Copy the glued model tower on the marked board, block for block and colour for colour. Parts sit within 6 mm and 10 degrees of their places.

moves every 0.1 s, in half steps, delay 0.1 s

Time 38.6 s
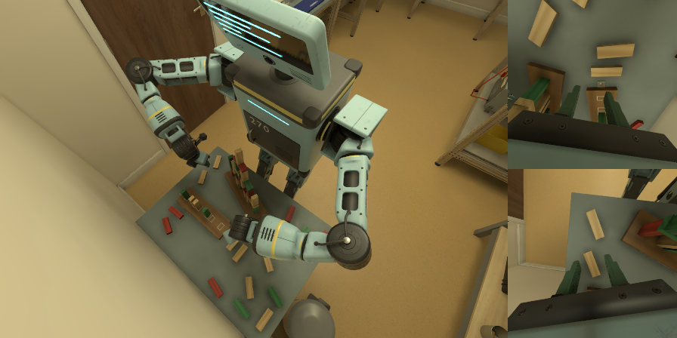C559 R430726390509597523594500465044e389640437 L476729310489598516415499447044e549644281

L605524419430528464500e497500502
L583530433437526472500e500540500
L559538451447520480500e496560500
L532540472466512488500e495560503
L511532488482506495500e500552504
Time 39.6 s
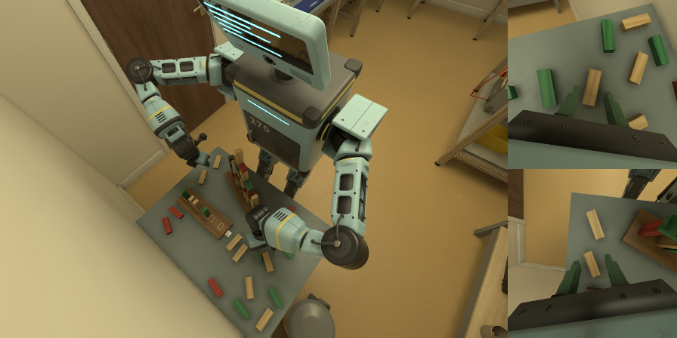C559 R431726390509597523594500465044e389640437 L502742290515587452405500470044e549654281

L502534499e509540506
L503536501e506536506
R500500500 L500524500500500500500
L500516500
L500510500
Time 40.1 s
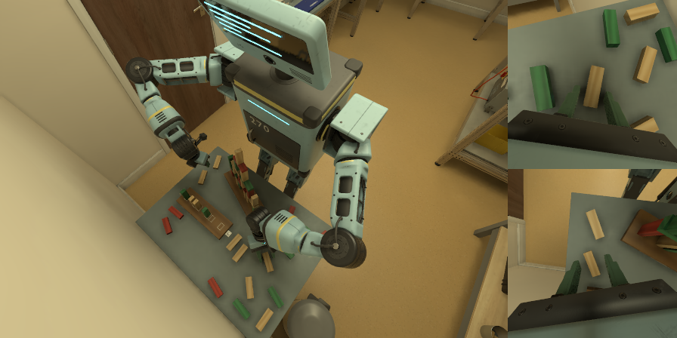C559 R431726390509597523594500465044e389639437 L502748290514587452404500471044e550660282

hold
hold
L500500500500500500471
hold
hold
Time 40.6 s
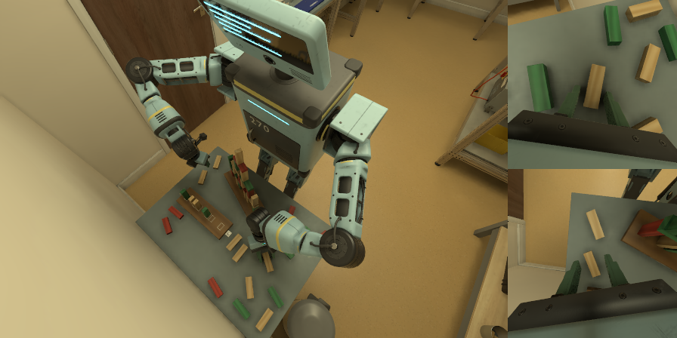C559 R430726390509597523594500465044e389640437 L502749290514587452404500471042e550661282

hold
hold
hold
L500470500
L498440501503500501500
L488420510515494505500
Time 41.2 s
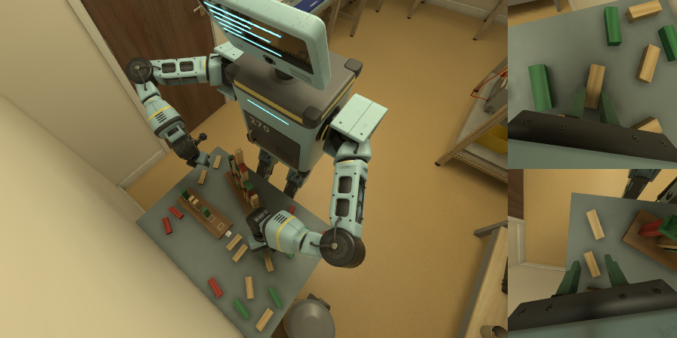C559 R430726390509597523594500465044e389640437 L502747290514587452404500471024e551660282

L473416524531488508500
L442424547552478519500e521464491
L411438572571472528500e509486496
L388454584579470537500e503514501
L378466588577468543500e499538506
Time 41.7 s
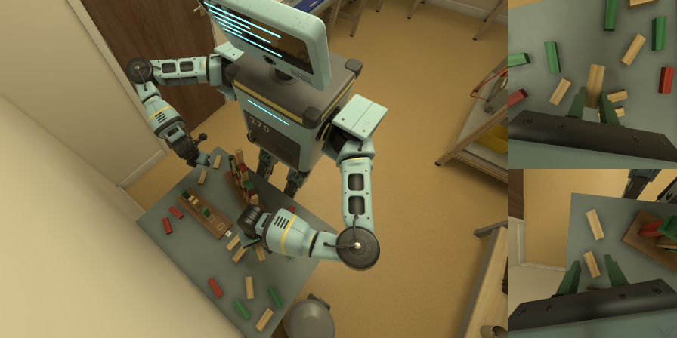C559 R431726390509597523594500465044e389640437 L491727300506599488410500457024e556651280

L372480589576466549500e499562510
L373488584573466555500e503578515
L391496567562470553500
L415504550550476544500
L440510536535482532500
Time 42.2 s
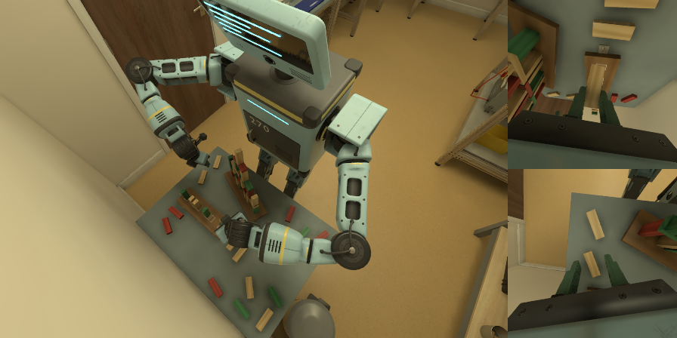C559 R430726390509597523594500465044e389640437 L458721322459579546426501433024e556666283

L460514523522486524500
L480510510511492514500
L495506503
hold
hold
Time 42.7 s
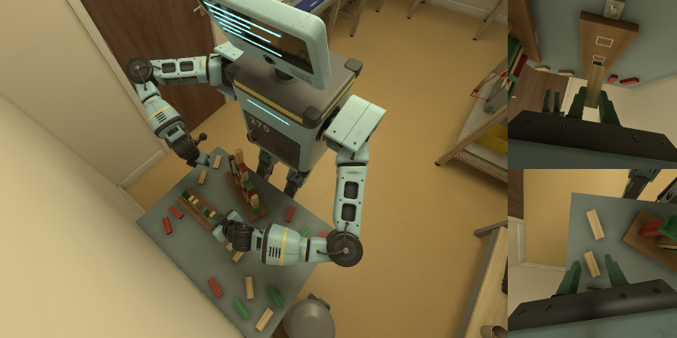C559 R430726390509597523594500465044e389639437 L449723327441560555433501426024e557678287

L479522516508496509500
L461540528516492518500
L465544527513494513500
L478534517504496507500
L489524509
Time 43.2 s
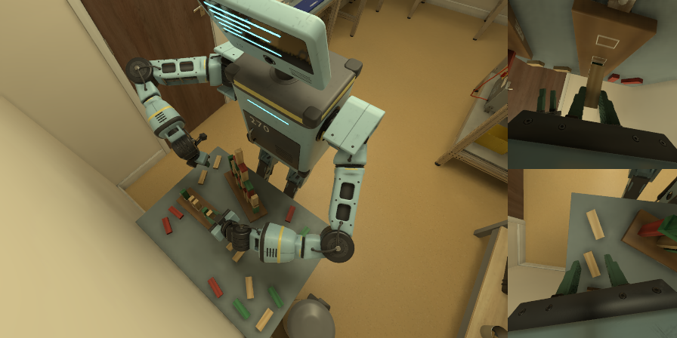C559 R430726390509597523594500465044e389640437 L443729331435550557435502424024e554686292

L498516504
L502510499
L502506499500500500520
L500502500
hold
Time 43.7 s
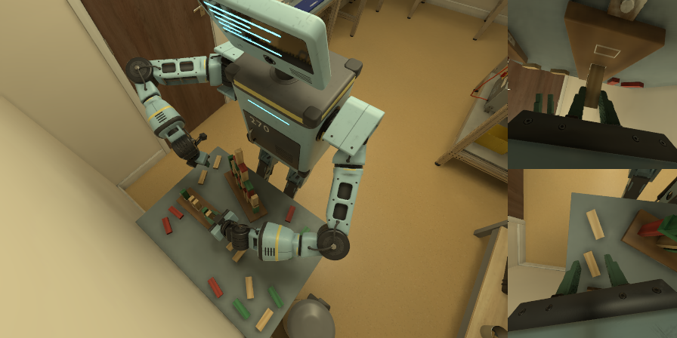C559 R430726390509597523594500465044e389639437 L442733332434549556436501423024e553689293

hold
hold
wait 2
L509468492
L518436484499502503500
L527426476495516518500
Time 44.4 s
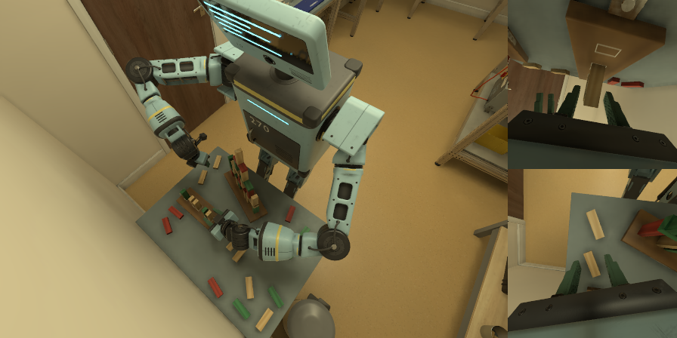C559 R430726390509597523594500465044e389639437 L443728331433549556436501423044e556685291

L532436475492532536500
L531452478491540549500
L529466482490544554500
L532476487487550561500e493546530
L540480489485556569500e477540531
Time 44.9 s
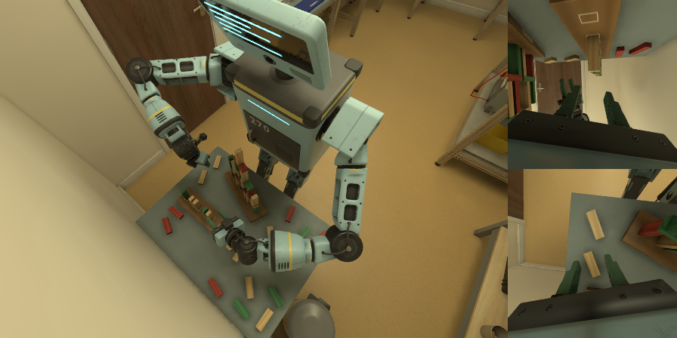C559 R431726390509597523594500465044e389640437 L450715325437533571422471444044e561690293

L551486491485560574500e467526526
L562490493483564577500e459512517
L571498500481566578500
L578502502482566580500
L583506504482566580500
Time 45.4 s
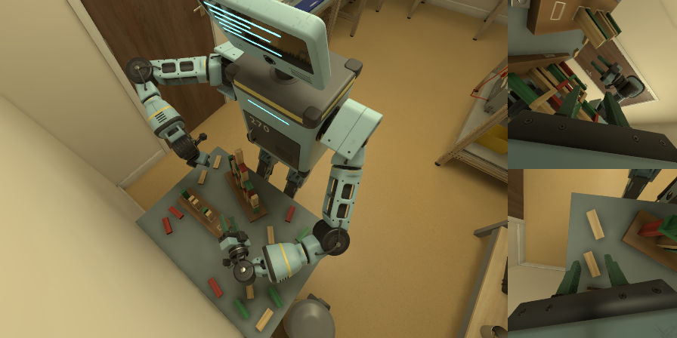C559 R431726390509597523594500465044e389640437 L465711323470512595446416493044e553696299

L589514505481568578500e485480488
L591516506480568580500e504458466
L594520506480568580500e523442454
L596526509480568580500e535434451
L600530512480566580500e551438458
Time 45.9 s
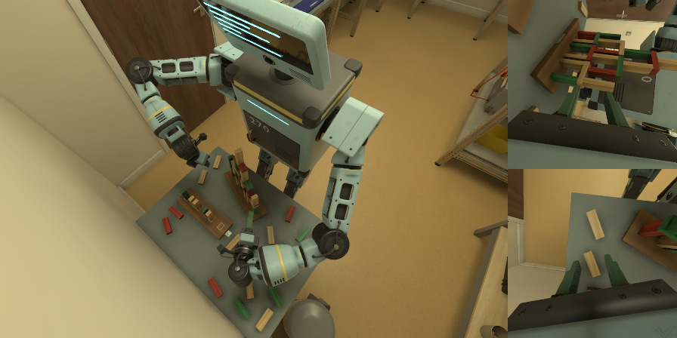C559 R430726390509597523594500465044e389640437 L489715324518525595524405520044e552689293

L600534515481566578500e565460472
L596540517481566578500
L591546520481566578500
L585550521481566581500
L573554522482562576500
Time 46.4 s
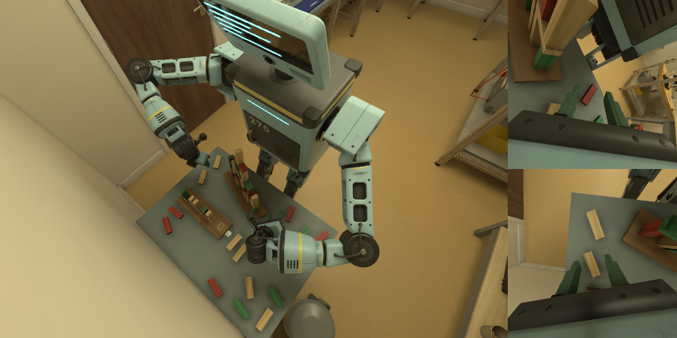C559 R430726390509597523594500465044e389640437 L515724329536562569588452497044e571680287

L555556519485552562500
L535554513490540547500
L519546507494524528500
L509534503499510513500
hold
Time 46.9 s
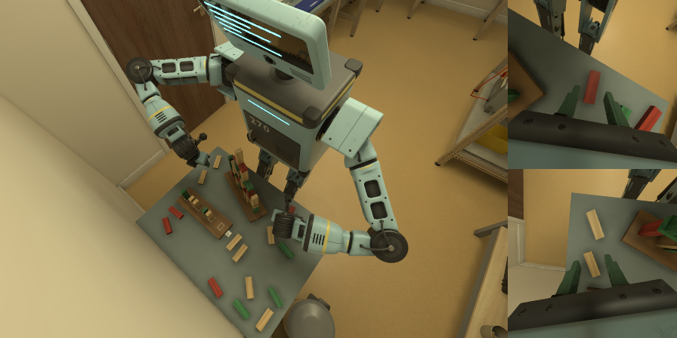C559 R431726390509597523594500465044e389640437 L528739334522585547592498460044e590679290

L500504500500500500500
hold
hold
L501518502
L501534502
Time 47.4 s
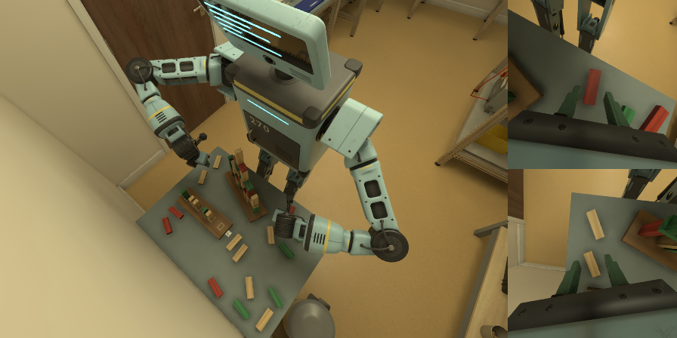C559 R430726390509597523594500465044e389639437 L528742334521586547591500459044e590680291

L501534502
L500524500
L500516500
L500510500
hold
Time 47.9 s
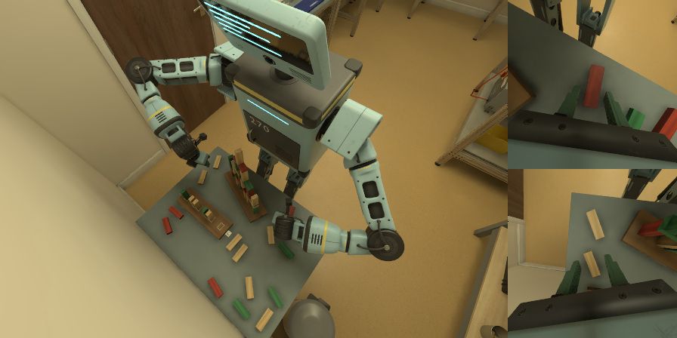C559 R430726390509597523594500465044e389640437 L528748334521586547591500459044e590683292

hold
L500500500500500500471
hold
hold
hold
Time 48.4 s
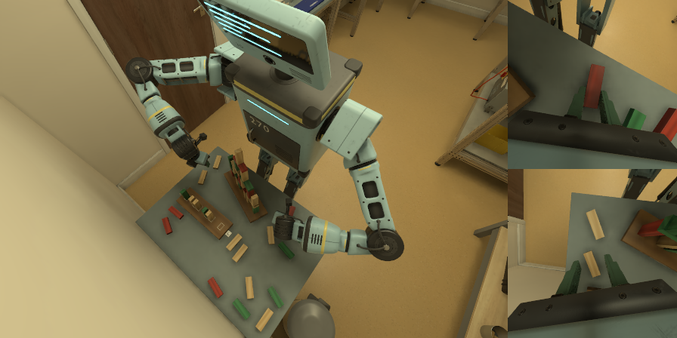C559 R430726390509597523594500465044e389640437 L528749334521586547591500459025e590683292

hold
hold
L500470500
L497442499498494501500
L484430489489472502500
L466432481483448504500
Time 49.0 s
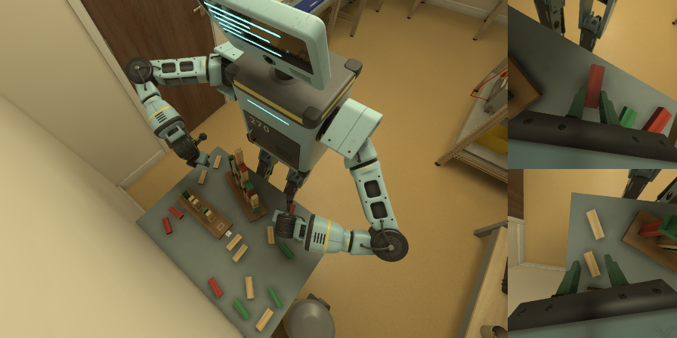C559 R430726390509597523594500465044e389640437 L528741334519587546593500463024e591680291

L447442470474426505500
L436458463469412501500
L431470459466406496500
L428476458467406490500
L432482461470406483500
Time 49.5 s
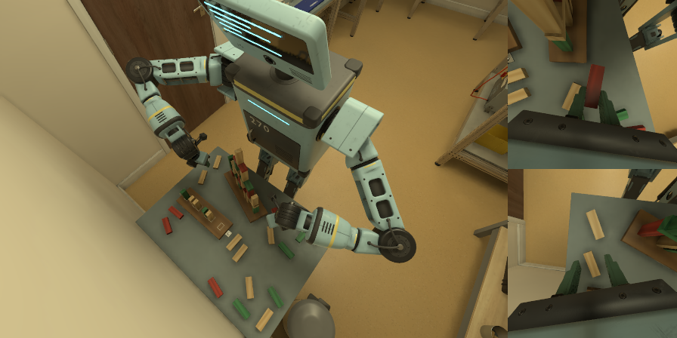C559 R431726390509597523594500465044e389640437 L513728325493597524593498537024e592675289

L435484461473406480500
L440486465477406475500
L441488471482406471500e388494491
L445490478488406470500e387452482
L448490481491406468500e393430481
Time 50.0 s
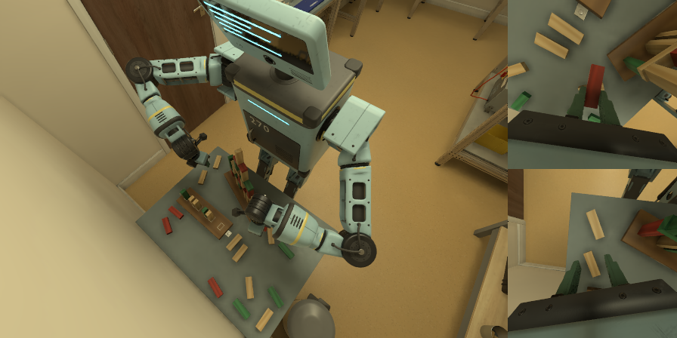C559 R430725390509597523594500465044e389640437 L496725315507600500530498595024e566680287

L448492486497406466500e403436493
L450492492506406468500e417450504
L450492496511406469500e437470509
L453494501515406471500
L452494507520408475500
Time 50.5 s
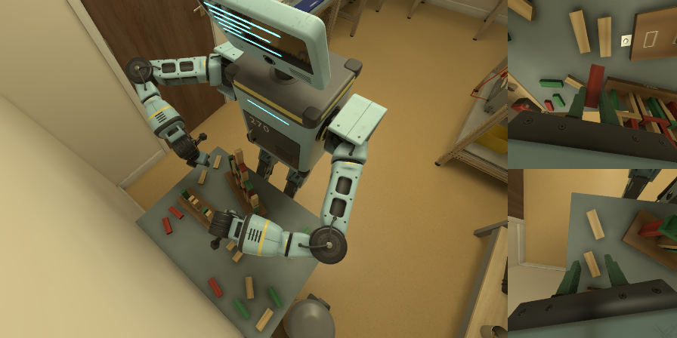C559 R430726390509597523594500465044e389640437 L482722313531592522445499583024e541665286

L452496510525408479500
L453498511528406484500
L452500514531406489500
L452502514533406496500
L453504516534406502500
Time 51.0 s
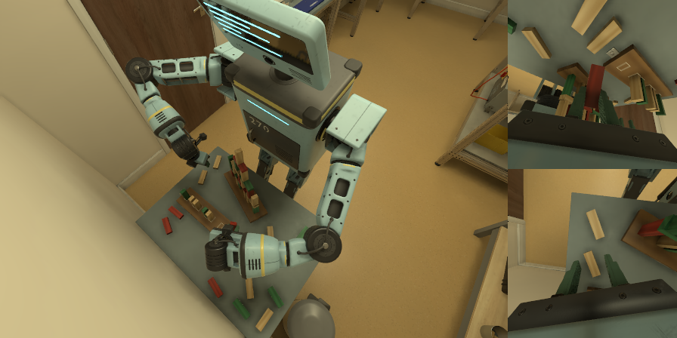C559 R430726390509597523594500465044e389640437 L468721316507576564401500511024e540672288

L454508517533406507500
L459514517530408514500
L463520517525418517500e590556518
L469522515520434516500e570550524
L476524515510456512500
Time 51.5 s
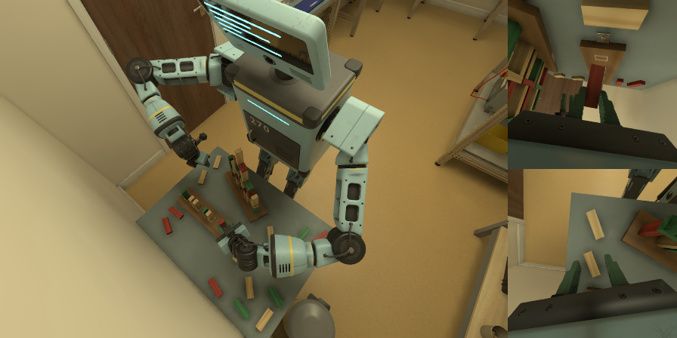C559 R431725390509597523594500465044e389640437 L457725320446555564424501435024e561685290

L483526514504476507500
L489518509502490503500
hold
hold
hold
L498510504
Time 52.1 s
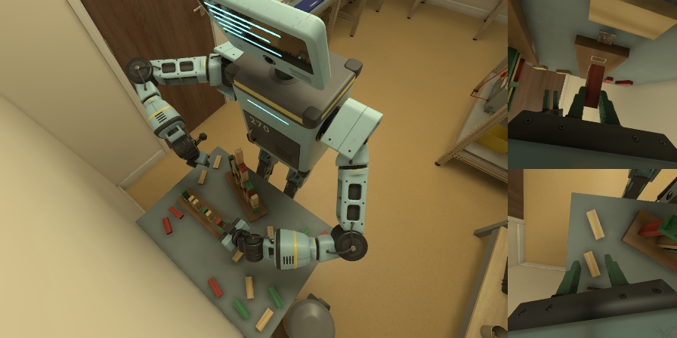C559 R430726390509597523594500465044e389640437 L453729322434550556436501423024e566691293

L494518506
L494518506
L497512502
L500508500
L500504500500500500520
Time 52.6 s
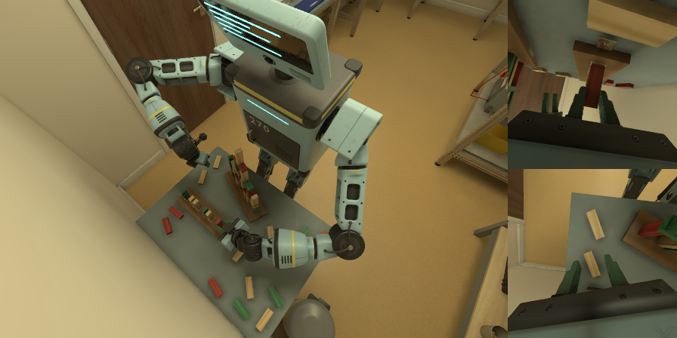C559 R430726390509597523594500465044e389640437 L452732323434550556436501423024e565693294

hold
hold
hold
hold
hold
L509468492
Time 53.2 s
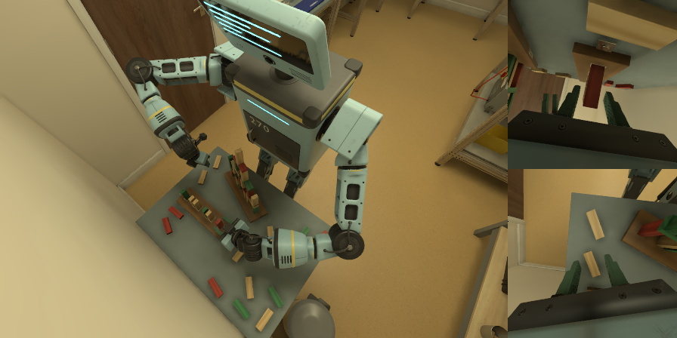C559 R430726390509597523594500465044e389640437 L452733323434550556436501423044e565693295

L524438485499504498500
L556438480494526494500
L592462484488550489500
L624490489481566486500
L645512497477576486500
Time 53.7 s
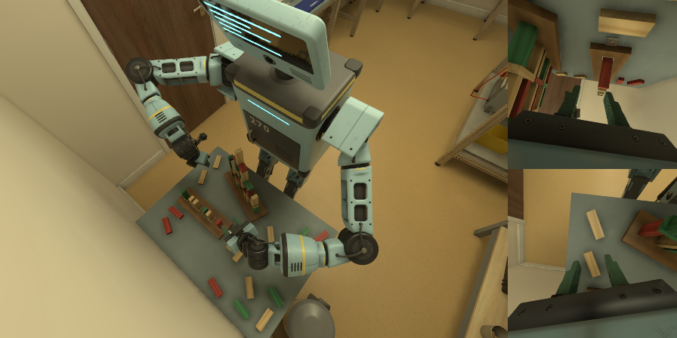C559 R430726390509597523594500465044e389640437 L471722319457559568415500447044e572682288

L655524498476578489500
L656526495476578492500
L656526491475576495500
L653524487476574499500
L652526486476576503500
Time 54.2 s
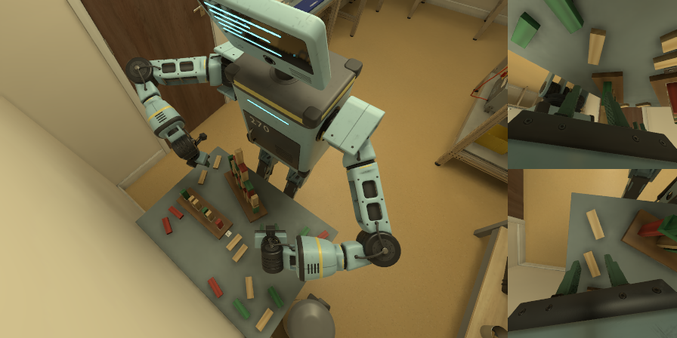C559 R430726390509597523594500465044e389640437 L508727318504575566400499507044e581676286

L646530483475576506500
L620536483478570507500
L587544487484560508500
L550544492490540506500
L521538496495520503500
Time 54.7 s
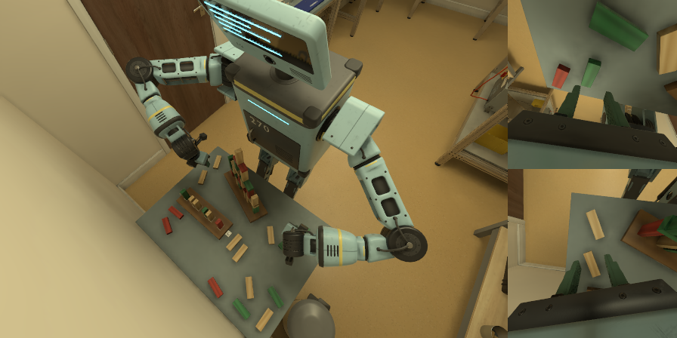C559 R431726390509597523594500465044e389640437 L540738314530588537423499564044e598670289

L507524500
L503508501498502501500
hold
hold
L500516500
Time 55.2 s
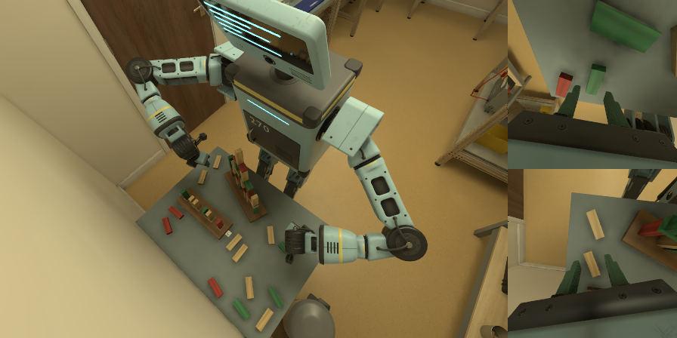C559 R430726390509597523594500465044e389640437 L541741314531588535426499567044e598671289

L498532501
L498534501
L500526500
L502516499
L500508500
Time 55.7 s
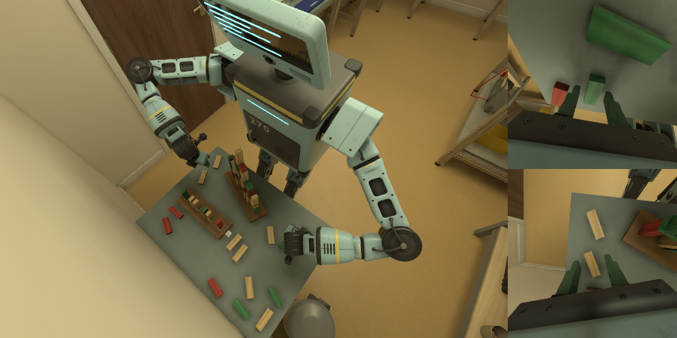C559 R430726390509597523594500465044e389640437 L541748314531588535425499567044e596674290

hold
hold
L500500500500498500471
hold
hold
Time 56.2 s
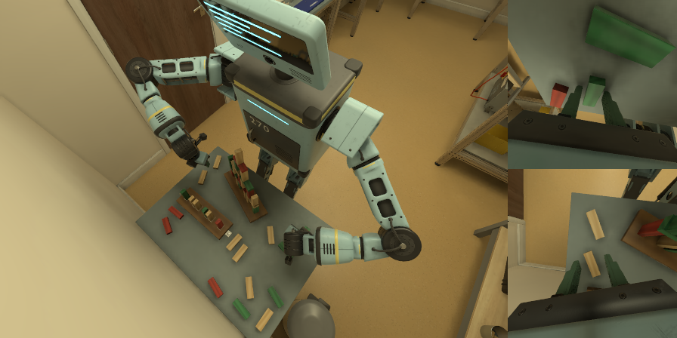C559 R430726390509597523594500465044e389640437 L541749314531588535425499566030e596674290

hold
hold
hold
R489524490484490505500 L500472500
R479548482469482511500 L497442499
R481560486468482509500 L481422496500490500500
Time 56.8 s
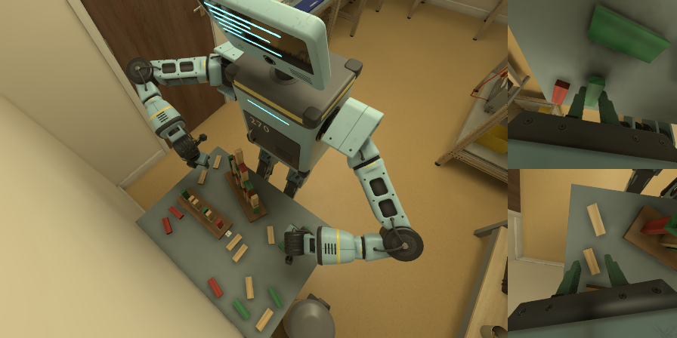C559 R429729389505599516595500470044e389640438 L541744314530588535425499566024e597673290

R485562488475486506500 L459414491502476499500
R490554492484490505500e500546519 L426418485502464499500e463482479
R496538493491494504500 L398428482502458499500
R499520498 L379440485500454500500
L373450491500450500500
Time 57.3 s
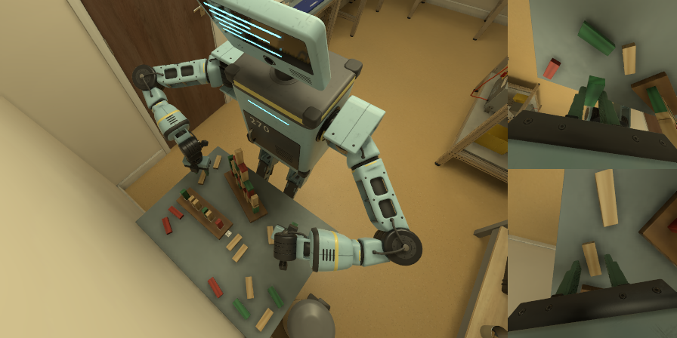C559 R426743386499600500598501479044e389651442 L519722310518588544408500538024e586669285

L372458497500450500500
L369464503500450500500
L366468510498448501500
L365472515498446501500
L368476523498442501500
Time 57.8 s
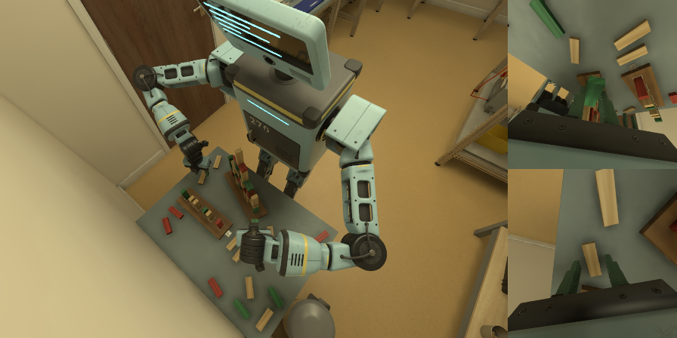C559 R426743386499600500598501479044e389651443 L487713311499588547400501496024e567670283

L368482532499438503500
L373492543499434503500e426500514
L383502554498432501500
L410518553498436501500
L441536545499446503500
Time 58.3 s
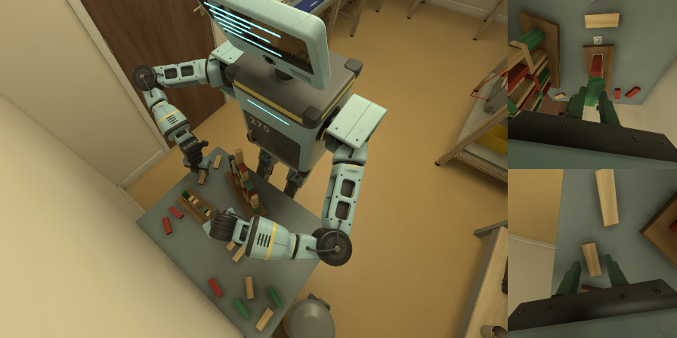C559 R426742386499600500598501479044e389651443 L454710322474589538419501441024e545670286

R500500500 L471540528499464503500
L491536515501482502500
L499522506500492500500
L500508500500498500500
L500500500
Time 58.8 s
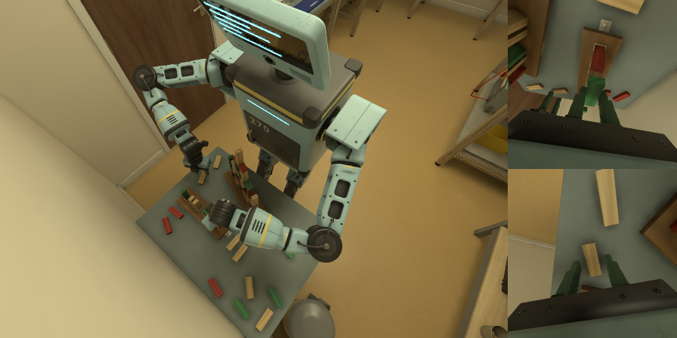C559 R426743386499600500598501479044e389651443 L448718328465588531436501424024e541676290

hold
L500504500
L500516500
L501530502
L503530501
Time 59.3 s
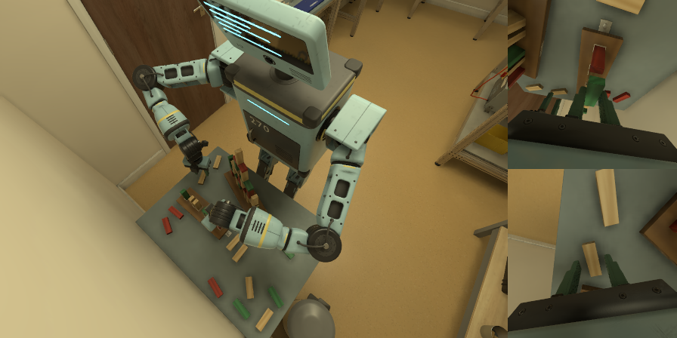C559 R426743386499600500598501479044e389651443 L448720328465588531435501424024e541676290

L500520500
L499512498
L500510500
L500508500
L500506500500500500520
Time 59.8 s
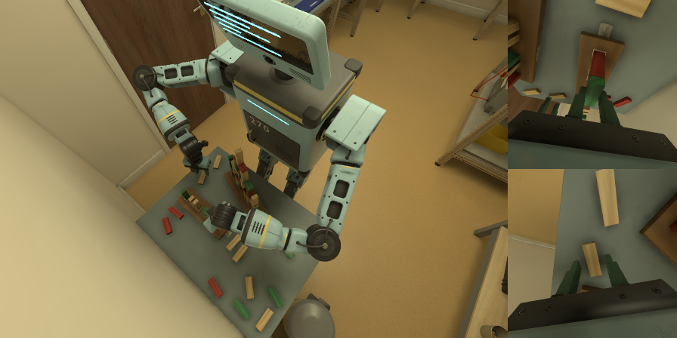C559 R426743386499600500598501479044e389651443 L448725328465588531435501424024e542679291

hold
hold
hold
hold
hold
R500518500500502500500
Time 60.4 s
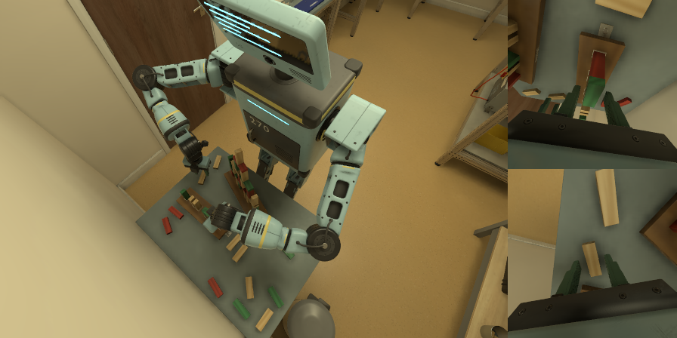C559 R426743386499600500598501479044e389651443 L448726328465588531435501424044e542679291

R497532499
R498534501
R500524500
R500516500
R500510500
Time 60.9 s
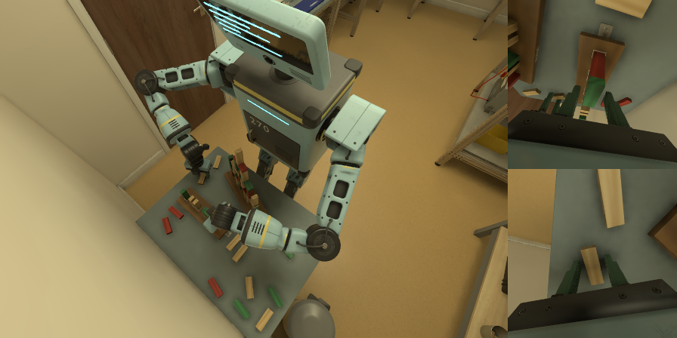C559 R426749386499600500598501478044e389654441 L448726328465588531435501424044e542679291

hold
hold
R500500500498500501471
hold
R500500500
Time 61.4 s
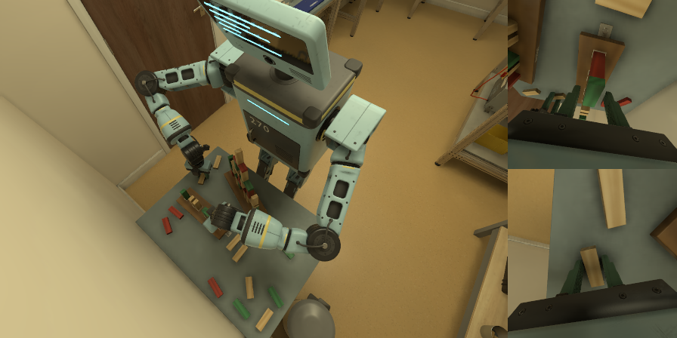C559 R426750386499600499598501478027e389655441 L448726328465588531435501424044e542679291

hold
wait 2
R500470500 L500468500
R499440498500498500500 L504436500500502500500
R494422487500482500500e496452505 L528432496495518496500
R492422472502464499500e498446489 L558454494492538491500
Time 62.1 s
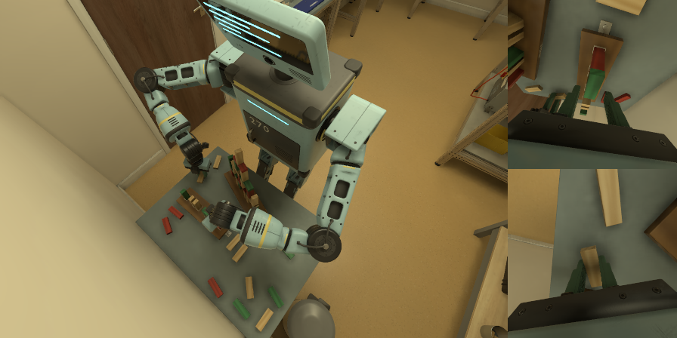C559 R426744386499600498598501479024e389652443 L448719327465588531435501424044e541676290

R483424444502444499500 L587480487489550490500
R473428420500430500500 L611506481487556491500
R469438408502424499500 L622526479487558491500
R467446405500424500500 L622526479486556493500
R471458418498430501500 L622526479487556494500
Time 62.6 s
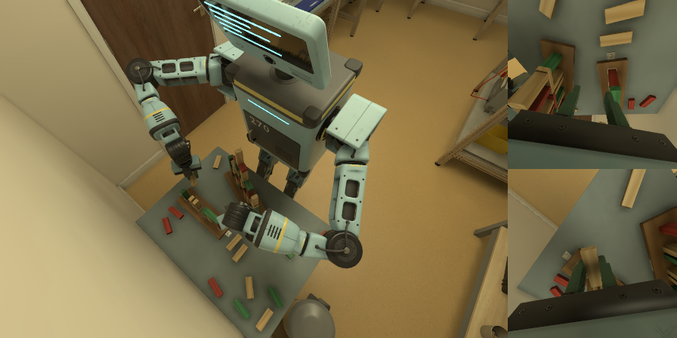C559 R419722367500600500592500538024e390638431 L476716323488594532407500464044e558670283

R478472436498442501500 L619526478485556495500
R485490458500456500500e509492466 L619526478485558498500
R491502475500470500500 L616526478485558498500
R495504489498484501500 L599524480486552500500
L576520485488542500500
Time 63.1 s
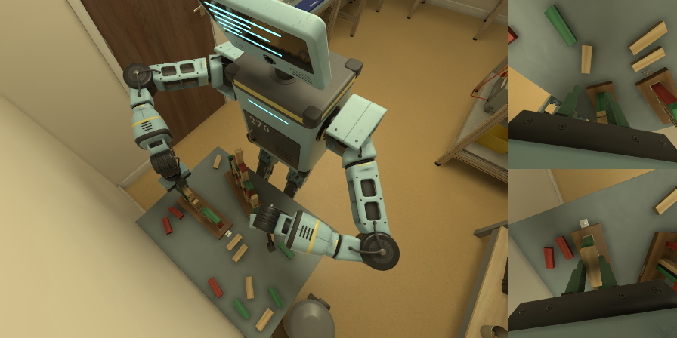C559 R415718355500600500569500572024e392636423 L504722318502598522401500511044e577667283

L553516490491528501500
L533512493496516500500
L517506496
L506502498500502500500
hold
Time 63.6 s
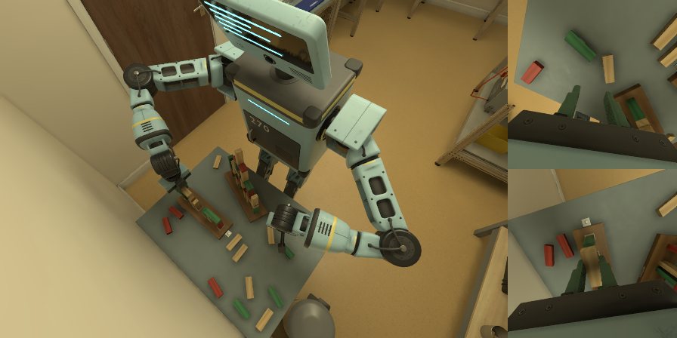C559 R415718354500600499567500574024e392637423 L517726315505599514406500534044e588665284

hold
R499520498500496500500
R501536497502494499500
R501536497
R499524498500498500500
